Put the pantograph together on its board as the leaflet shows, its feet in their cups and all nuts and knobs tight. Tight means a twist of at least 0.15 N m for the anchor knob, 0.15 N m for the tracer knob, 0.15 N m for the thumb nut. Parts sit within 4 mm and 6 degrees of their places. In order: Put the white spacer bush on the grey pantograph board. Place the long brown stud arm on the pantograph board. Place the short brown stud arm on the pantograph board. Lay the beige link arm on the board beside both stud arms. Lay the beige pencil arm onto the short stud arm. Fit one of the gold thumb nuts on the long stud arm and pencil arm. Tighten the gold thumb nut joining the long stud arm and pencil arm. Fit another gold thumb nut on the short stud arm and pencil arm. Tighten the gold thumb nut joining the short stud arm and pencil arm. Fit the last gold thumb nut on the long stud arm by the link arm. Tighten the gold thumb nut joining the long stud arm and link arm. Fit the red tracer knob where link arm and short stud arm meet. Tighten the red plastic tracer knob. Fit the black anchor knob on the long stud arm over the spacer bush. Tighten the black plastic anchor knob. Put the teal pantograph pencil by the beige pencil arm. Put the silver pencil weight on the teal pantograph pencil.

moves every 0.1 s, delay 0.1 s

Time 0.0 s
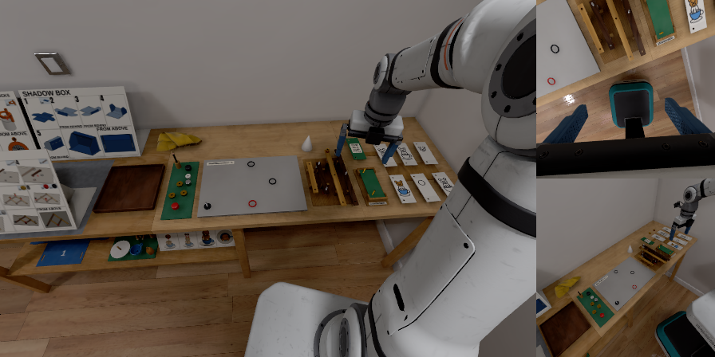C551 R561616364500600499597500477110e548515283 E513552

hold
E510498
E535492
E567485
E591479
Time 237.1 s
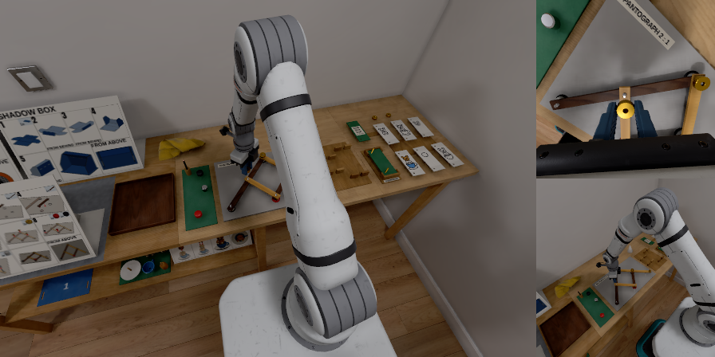C552 R479676394501600500551500586024e500544344 E486553

hold
hold
R500501499
R500503499
R500506499
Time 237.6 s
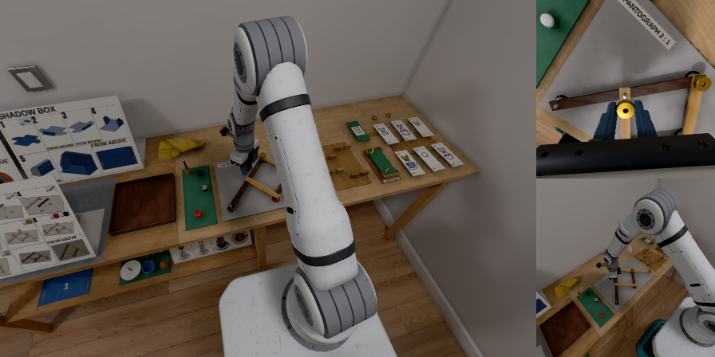C552 R479676394501600500551500586024e500544344 E486553

R500508499
R500511499
R500513499
R500513499
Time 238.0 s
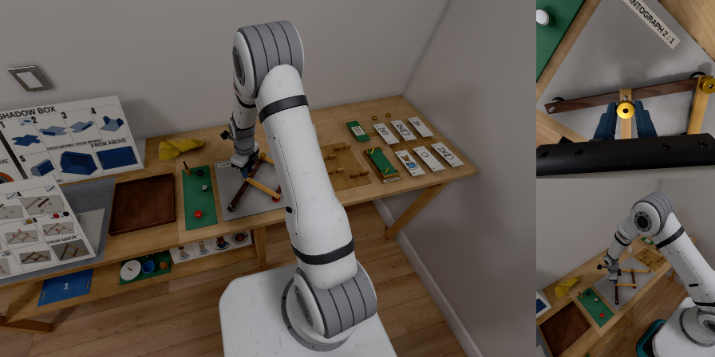C552 R479680394501600500551500586024e499546346 E486553

R501510499
R500506500
R500504500
hold
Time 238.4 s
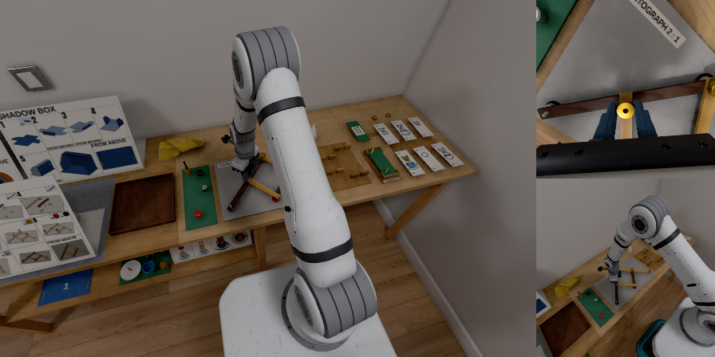C552 R479684394501600500551500586024e498549348 E486553

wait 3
R500500500
hold
hold
R500501500
hold
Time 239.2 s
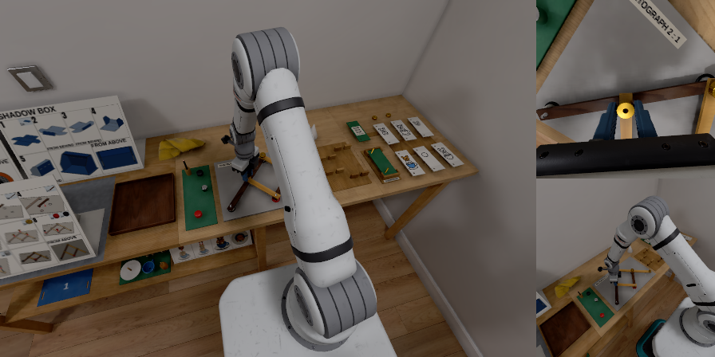C552 R479685394501600500551500586024e498549348 E486553

R500501500
R500501500
R500501500
R500501500
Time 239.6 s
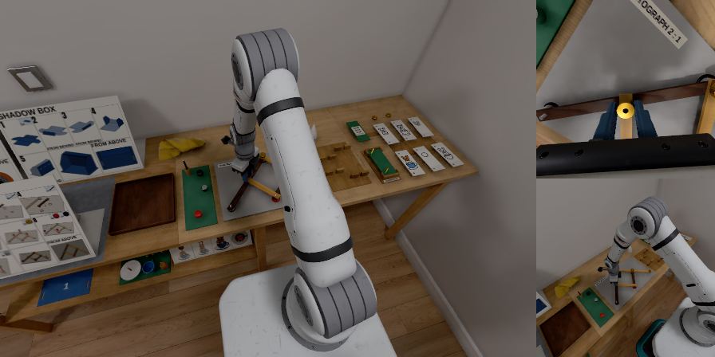C552 R479686394501600500551500586024e498550348 E486553

R500502500
hold
R500501500
R500501500
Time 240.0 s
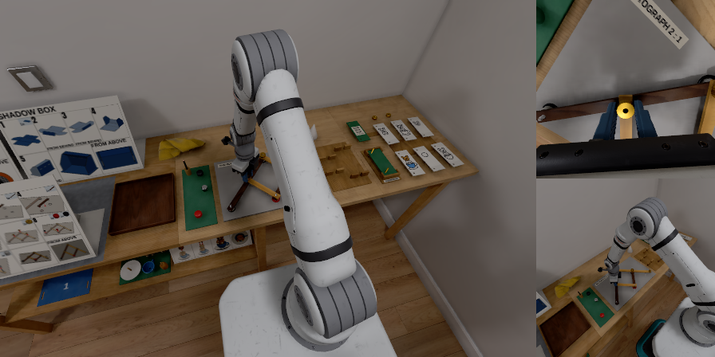C552 R479686394501600500551500586024e498550349 E486553

R500501500
R500501500
R500501500
R500501500
hold
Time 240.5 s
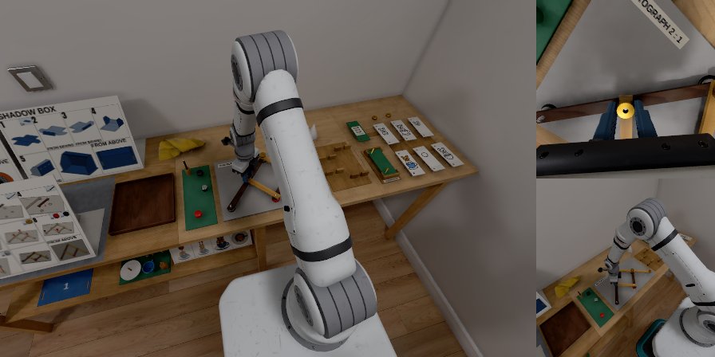C552 R479687394501600500551499586024e498551349 E486553

R500500500
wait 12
R500500500500502501500
R500500500500508501500
R500500500500513500500
R500500500500515500500
R500500500500516500500
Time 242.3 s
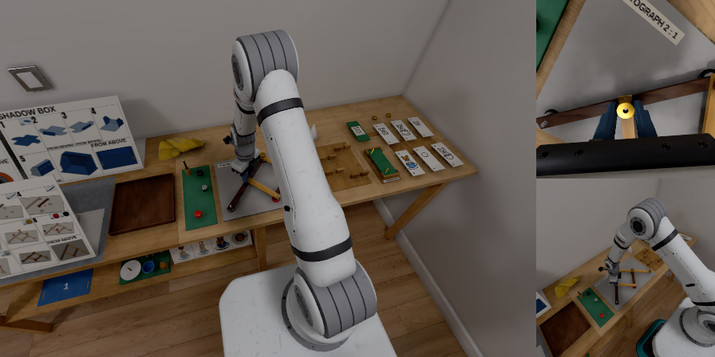C552 R479687394501600500560500580024e498551349 E486553

R500500500500516500500
R500500500500516500500
R500500500500516500500
R500500500500515500500
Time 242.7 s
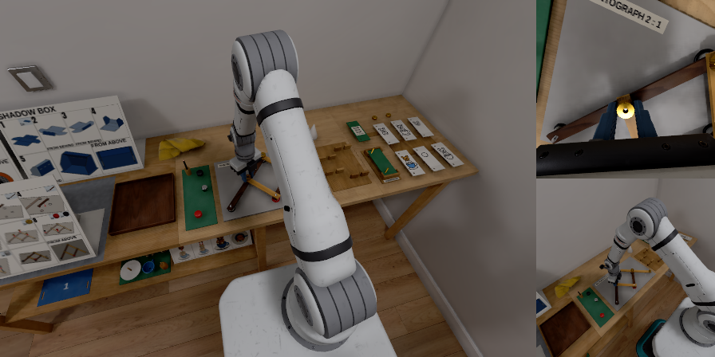C552 R479687394501600500577500564024e498551349 E486553

R500500500500515500500
R500500500500516500500
R500500500500516500500
R500500500500515500500
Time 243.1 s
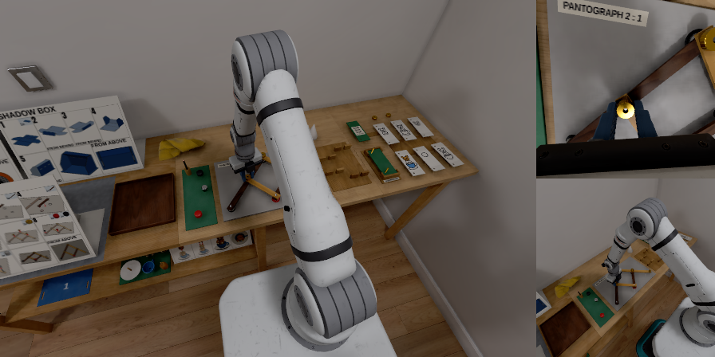C552 R479687394501600500589500545024e498551349 E486553

R500500500500515500500
R500500500500516500500
R500500500500516500500
R500500500500515500500
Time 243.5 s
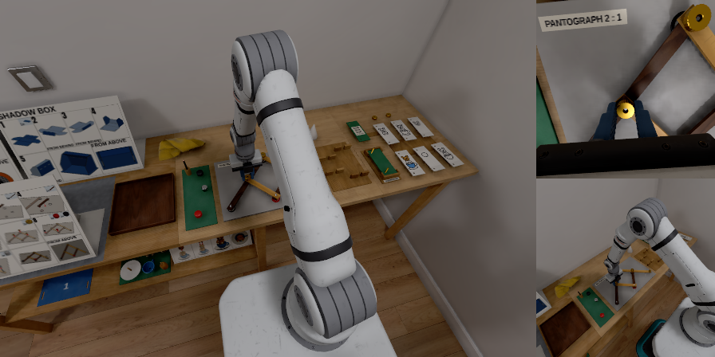C552 R478687394500600500597500523024e498551349 E486553

R500500500500515500500
R500500500500514500500
R500500500500508500500
hold
